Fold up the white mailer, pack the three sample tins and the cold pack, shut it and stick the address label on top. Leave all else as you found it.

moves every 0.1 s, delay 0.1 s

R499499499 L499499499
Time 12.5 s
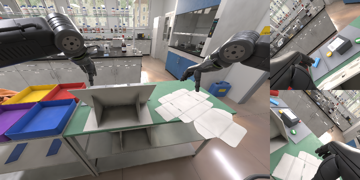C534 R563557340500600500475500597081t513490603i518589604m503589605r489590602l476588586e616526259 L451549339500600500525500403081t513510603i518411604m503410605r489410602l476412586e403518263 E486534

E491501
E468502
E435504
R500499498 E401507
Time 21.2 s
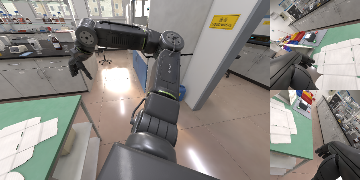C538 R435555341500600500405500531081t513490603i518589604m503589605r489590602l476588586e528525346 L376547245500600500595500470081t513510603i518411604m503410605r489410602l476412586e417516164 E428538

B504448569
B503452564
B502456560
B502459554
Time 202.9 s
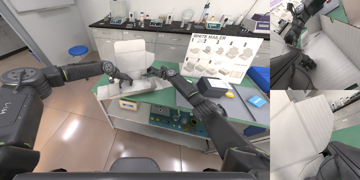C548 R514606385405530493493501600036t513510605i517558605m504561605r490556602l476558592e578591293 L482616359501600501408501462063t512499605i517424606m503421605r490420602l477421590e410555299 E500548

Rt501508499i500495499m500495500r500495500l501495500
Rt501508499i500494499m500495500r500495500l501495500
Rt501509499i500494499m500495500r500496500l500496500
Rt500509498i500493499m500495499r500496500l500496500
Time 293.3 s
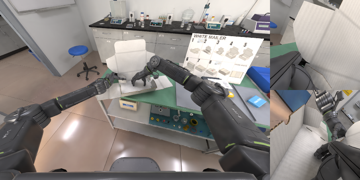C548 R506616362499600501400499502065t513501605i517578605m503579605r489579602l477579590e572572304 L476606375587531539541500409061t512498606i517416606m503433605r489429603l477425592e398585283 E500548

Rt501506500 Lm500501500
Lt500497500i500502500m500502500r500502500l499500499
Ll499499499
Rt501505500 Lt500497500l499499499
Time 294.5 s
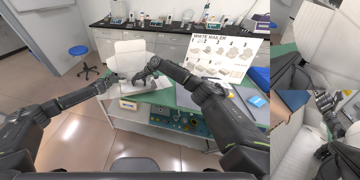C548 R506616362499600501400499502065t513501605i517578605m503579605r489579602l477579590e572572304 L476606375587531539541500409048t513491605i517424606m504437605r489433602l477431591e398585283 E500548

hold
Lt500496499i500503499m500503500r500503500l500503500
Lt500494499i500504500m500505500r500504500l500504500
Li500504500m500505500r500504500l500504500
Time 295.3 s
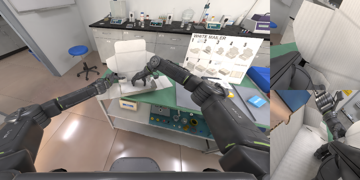C548 R506616362499600501400499502065t513501605i517578605m503579605r489579602l477579590e572572304 L476606375587531539541500409033t513483604i517430605m504446605r490440602l477439591e398585283 E500548

Lt500494499i500504500m500504500r500504500l500504500
Li500504500m500504500r500504500l500504500
Lt500495499i500504499m500503499r500504500l500503500
Lt500495499m500503499r500503500l500503500
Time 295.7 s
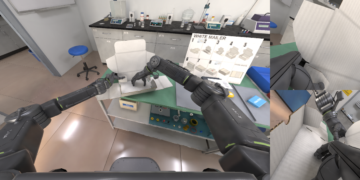C548 R506616362499600501400499502065t513501605i517578605m503579605r489579602l477579590e572572304 L476606375587531539541500409023t513478604i517436605m504451605r490446602l477444591e398585283 E500548

Li500503500m500503500r500503500l500503500
hold
Rm499501501 Lt500496499m500502500
Lt500494499i501503499m500503499r500502500l500502500
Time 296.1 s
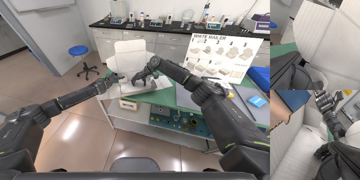C548 R506616362499600501400499502065t513501605i517578605m503579605r489579602l477579590e572572304 L476606375587531539541500409017t513476603i517439605m504453605r490449602l476447591e398585283 E500548

Rm499501502 Lt501493499i500504499m500503499
Lt501493499m500504499r500502500
Rt501505500 Lt501493499i500503500m500505499r500502500l500502500
Lt500493498i500503500m500506498
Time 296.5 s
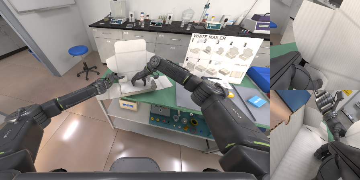C548 R506616362499600501400499501065t513501605i517578605m503579605r489579602l477579590e572572304 L476606375587531539541500409010t513471603i517443604m503455605r490451602l476449591e398585283 E500548

Rm499502502 L501502500501500499500t500491497i500504499m500507497r500502500l501502500
L501504500502499498500t500492498i500503500m500506498
L500507500502499497500t500498499i500499500m501502499r500499500l500499500
Rt501506501 L500508501502499497500t500501500i500497500m500499500e506519493
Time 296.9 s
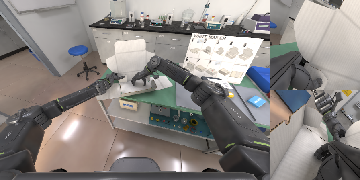C548 R506616362499600501400499501065t513501604i517578605m503579605r489579602l477579590e572572304 L476607375587528539541501409007t514470603i517446604m503455606r490453602l477451591e399588282 E500548

Lt499502500i500496500r500498500l499498500
Rm500501501 Li500499500m500500499
Li500501500r500499500
L499501500i500503500
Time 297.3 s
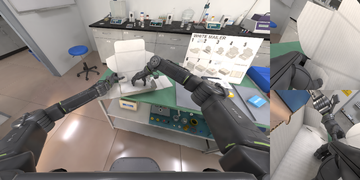C548 R506616362499600501400499502065t513501605i517578605m503579605r489579602l477579590e572572304 L476608376588526540541501409011t514472603i517444604m503453605r490451602l476449591e400591280 E500548

Li500504500
Li500504500
hold
Lt499504501i500498501r500499500l501499500
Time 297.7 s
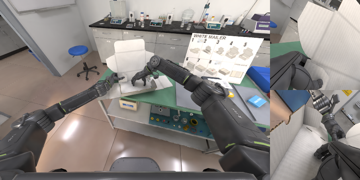C548 R506616362499600501400499502065t513501605i517578605m503579605r489579602l477579590e572572304 L476608375588526540541501409009t514472603i517448604m503453605r490450602l476449591e400591280 E500548

Lt499501501r500501500l501501500
Lt500491498i500503500m500503499r500503500l501503500
Lt502481494i500509498m501505498
Lt502480492i500510497m501506497
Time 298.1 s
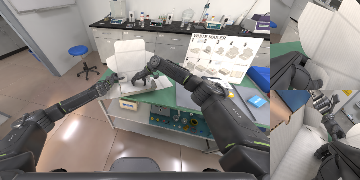C548 R506616362499600501400499502065t513501605i517578605m503579605r489579602l477579590e572572304 L476608375588526540541501409006t513469603i517449605m503454605r490453602l477451591e400591280 E500548

Lt501482493i500510497m501509497r500502500l500501500
Rm500500502 Lt501484494i500509497r500503500l500502500
Lt501485494l500503500
Lt500489496i500505498m500505497
Lt500493498i500503499m499504498
Lt499497499i500501499m499503498
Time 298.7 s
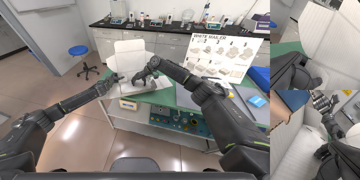C548 R506616362499600501400499502065t513501605i517578605m503579605r489579602l477579590e572572304 L476608375588526540541501409005t514469603i518449605m504455605r490456602l477455591e400591280 E500548

Lt499499500i500501500
Lt499500500i499500500m501503499
Lt499500500m501502499
Lt499501500i500499500
L501500499t500491497i500504499m500506497
L502500497t502477490i500512496m500509495
Rm499500501 L502499494t505466480i500519492m501513493
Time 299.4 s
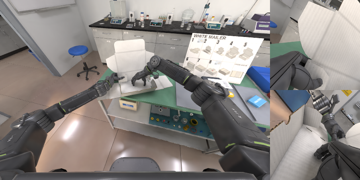C548 R506616362499600501400499502065t513501605i517578605m504579605r489579602l477579590e572572304 L476608375588526540541501409005t513470603i517449605m503455605r490456602l477455591e400591280 E500548

L503499492t505466479i500519491m501514492
L503499492i497520490m503516491r500502500l500501500
L503498492r501507497
L503499492t504469480m501519489r502509496l501503499
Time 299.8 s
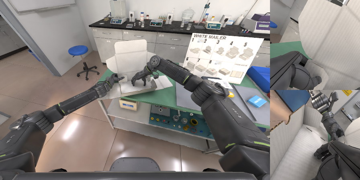C548 R506616361499600501400499501065t513501605i517578605m504579605r489579602l477579590e572572303 L477608373588526540542501409002t513467602i517451604m503453606r489454603l476454592e399591278 E500548

Li500519491r502510495l502504499
hold
Rm498501502
hold
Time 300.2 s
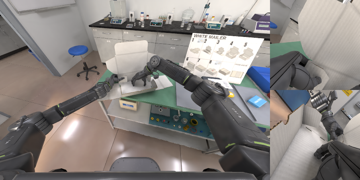C548 R506616361499600501400499501066t513500605i517578605m504578605r489579602l477579590e572572303 L477607372588526540541502409002t513467603i515452604m503453606r490454603l476454592e398592278 E500548

Rm497501502
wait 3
L503501498
Rm496502502 Lt505468481i502517492
L503502498
L503503498
Rm496502501 L503504498
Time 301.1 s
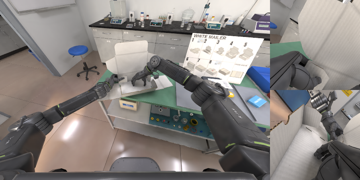C548 R506616361499600501400499501065t513500605i517578605m504578605r489579602l477579590e572572304 L477608372588526541541502409002t513467603i515452604m503453606r490454603l476453592e399592278 E500548

hold
L503505498
hold
L501500500500500500500
hold
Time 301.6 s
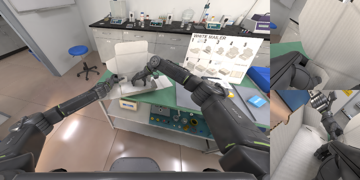C548 R506616361499600501400499501066t513500605i517578605m503579605r489579602l477579590e572572304 L477608372588526541541503409002t513467603i515452604m503453606r490454603l477454592e399593278 E500548

hold
Lt504468481m502519488l502504498
hold
Rm498501502
L501501499
hold
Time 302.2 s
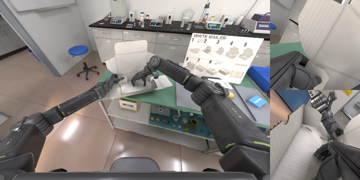C548 R506616361499600500400499501066t513500605i517578605m503579605r489579602l477579590e572572304 L477608372588526541541503409002t513467603i515452604m502454606r490455603l477455592e399593277 E500548

L501502500
hold
Rt500507501 L501503500
Rm499501502 L501503500
